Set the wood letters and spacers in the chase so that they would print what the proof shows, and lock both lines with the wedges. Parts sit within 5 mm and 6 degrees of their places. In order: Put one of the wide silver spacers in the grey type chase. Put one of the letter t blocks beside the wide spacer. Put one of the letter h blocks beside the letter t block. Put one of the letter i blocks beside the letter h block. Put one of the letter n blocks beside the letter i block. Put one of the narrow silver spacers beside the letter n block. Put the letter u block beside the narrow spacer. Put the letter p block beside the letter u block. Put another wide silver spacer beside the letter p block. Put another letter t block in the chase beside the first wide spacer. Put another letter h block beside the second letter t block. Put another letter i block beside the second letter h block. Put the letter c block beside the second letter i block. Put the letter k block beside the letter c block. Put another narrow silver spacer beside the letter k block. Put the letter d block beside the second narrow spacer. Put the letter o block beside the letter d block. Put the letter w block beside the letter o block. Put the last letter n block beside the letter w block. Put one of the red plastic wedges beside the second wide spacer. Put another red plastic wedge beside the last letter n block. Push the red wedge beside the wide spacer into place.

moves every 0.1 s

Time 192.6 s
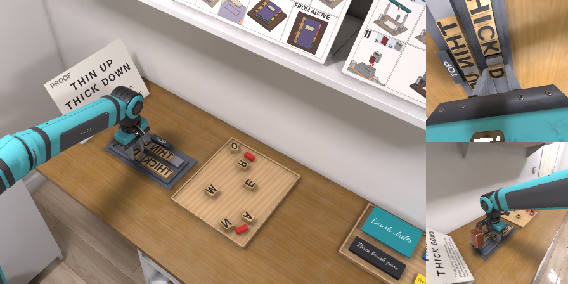C550 R434784480500600500442500419033

hold
R500500499
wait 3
R500499499
R500500499
R500501499
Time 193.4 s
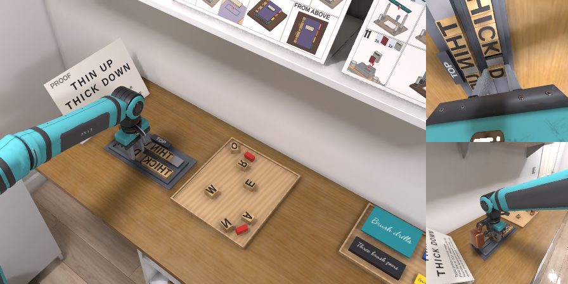C550 R434784479500600500442500419033

R500502499
R500503499
R501503499
R501502498
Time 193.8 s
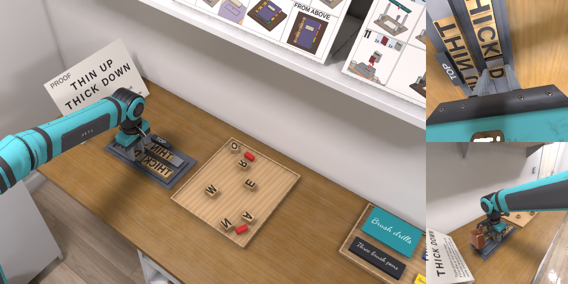C550 R434786479500600500442500419033

R502501498
R503500497
R504499497
R504499497
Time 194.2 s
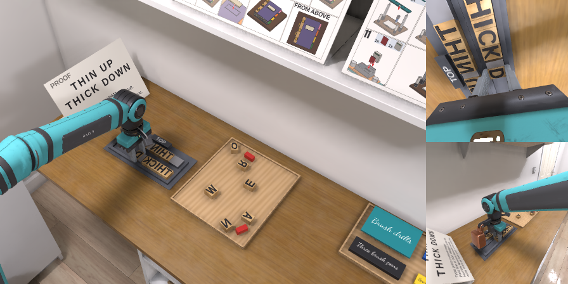C550 R435786479500600500442500419033

R503499497
R502499498
R502499498
hold
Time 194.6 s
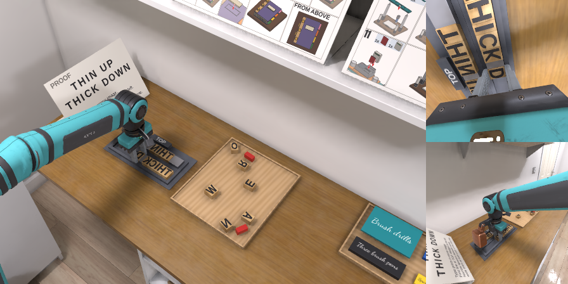C550 R436786478500600500442500419033

hold
hold
R500499499500499500514
R500499499500499500506
